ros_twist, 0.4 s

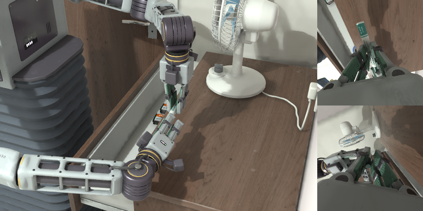R 633 -152 1046, 0 100 0, -58 0 -82, 15. L 621 -75 1066, 0 1 -100, 100 -1 0, 15. Camera 972 -1040 1770, -32 76 -57, 93 38 -2

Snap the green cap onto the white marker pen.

right_twist: {linear: {x: -0.001, y: 0.010, z: 0.001}, angular: {x: 0.00, y: 0.00, z: 0.00}}
right_gripper: {position: 0.000}
left_twist: {linear: {x: 0.000, y: -0.006, z: -0.001}, angular: {x: -0.02, y: 0.00, z: 0.01}}
left_gripper: {position: 0.000}
